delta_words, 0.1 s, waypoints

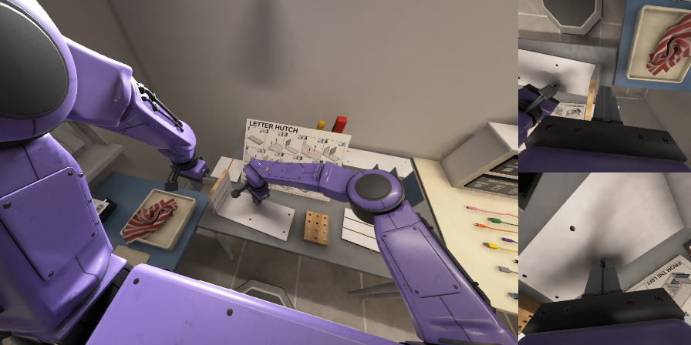R -8 660 361, 0 100 1, -64 -1 77, 6. L -204 489 325, 0 100 1, -94 -1 35, 0. Base. Head 14 52. Camera 698, 0 79 62, 100 0 0

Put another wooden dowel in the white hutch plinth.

R down 13 cw 1 close 6 L away 2 tipaway 0 B499500501
